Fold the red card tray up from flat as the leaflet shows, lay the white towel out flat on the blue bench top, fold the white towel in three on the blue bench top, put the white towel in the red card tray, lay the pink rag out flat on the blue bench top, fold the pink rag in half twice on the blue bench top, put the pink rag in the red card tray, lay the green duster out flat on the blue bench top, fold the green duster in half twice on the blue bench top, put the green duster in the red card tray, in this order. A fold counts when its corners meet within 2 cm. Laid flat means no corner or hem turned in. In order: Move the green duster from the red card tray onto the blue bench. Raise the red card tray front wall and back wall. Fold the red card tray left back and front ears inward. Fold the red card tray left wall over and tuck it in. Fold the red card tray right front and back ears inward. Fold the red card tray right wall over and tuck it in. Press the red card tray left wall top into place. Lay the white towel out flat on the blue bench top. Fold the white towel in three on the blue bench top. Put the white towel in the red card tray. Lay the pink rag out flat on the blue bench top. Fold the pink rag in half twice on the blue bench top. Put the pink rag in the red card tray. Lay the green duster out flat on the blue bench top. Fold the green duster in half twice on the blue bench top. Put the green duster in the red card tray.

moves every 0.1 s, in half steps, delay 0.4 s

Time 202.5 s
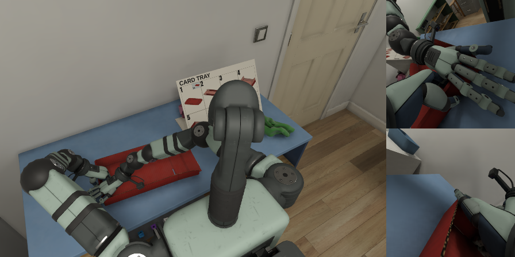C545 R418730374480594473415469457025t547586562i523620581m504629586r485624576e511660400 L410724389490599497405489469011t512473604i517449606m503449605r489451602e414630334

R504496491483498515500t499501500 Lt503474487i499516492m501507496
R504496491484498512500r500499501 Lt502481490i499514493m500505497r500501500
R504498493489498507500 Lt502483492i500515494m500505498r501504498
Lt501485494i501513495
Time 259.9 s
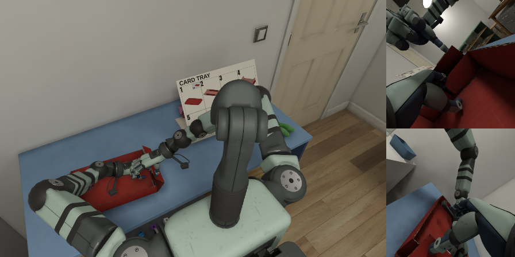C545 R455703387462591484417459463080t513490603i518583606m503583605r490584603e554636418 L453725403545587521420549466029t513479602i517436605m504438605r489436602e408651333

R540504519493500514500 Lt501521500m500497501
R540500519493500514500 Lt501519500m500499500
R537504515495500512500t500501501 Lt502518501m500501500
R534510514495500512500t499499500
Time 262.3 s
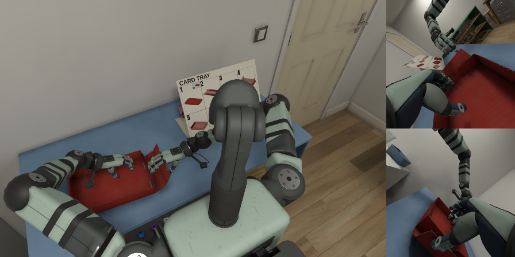C545 R470706394447582477425443467075t512495604i518583606m503583605r490584603e573646420 L428713395519598510414521453045t513490604i517432605m503433605r489431602e408631324

L477538491
L493530496
L501518498500500502500
L504512499
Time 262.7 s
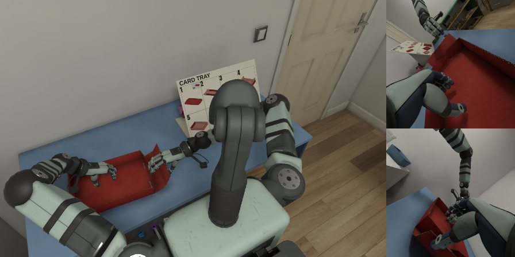C545 R470706394447582477425443467075t512495605i518583606m503583605r490584603e573646420 L412721390504600502415504448048t512491604i517431605m503430605r489430602e409630325

L504510499
L502512500
L500516498t500499500
hold
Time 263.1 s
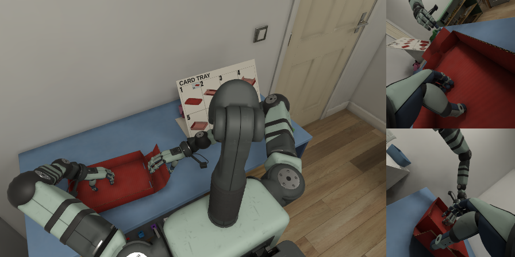C545 R470706394447582477425443467075t512495605i518583606m503583605r490584603e573646420 L411726389503600502415503447049t512492604i517431605m503430605r489430602e408633327

L499516496
R498500500 Lt499498501
L501516496t498497501
R500500502499500502500t500498500i500503500m500503500r500502500
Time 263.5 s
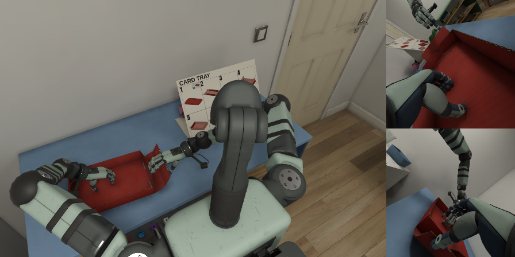C545 R470706394447582477425443467075t512495605i518583606m503583605r490584603e573646420 L411726390501600502415502448049t513493604i517431605m503430605r489430602e408633328

R505504513496500509500r500503500
R507512529492502517500
R488526542491500521500t500496499i500503499m500505500r500504500 Lt497497500
R467540548491500521500i500503499r500504500 Lt497496500
R459542541492500517500
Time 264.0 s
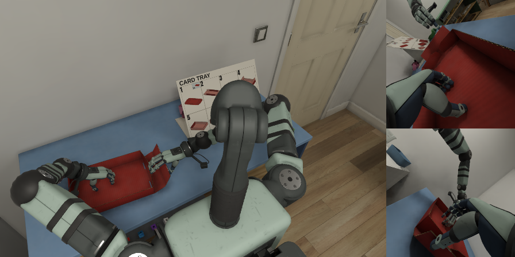C545 R470706394446581476426441467078t512494605i518585605m503584606r490585603e574648420 L411726390501600502415502447049t514492605i517431605m503430605r489430602e409633328

R460536531495500514500
R466522513
R472508497499502502500 Lt496495500
R477492491499502502500
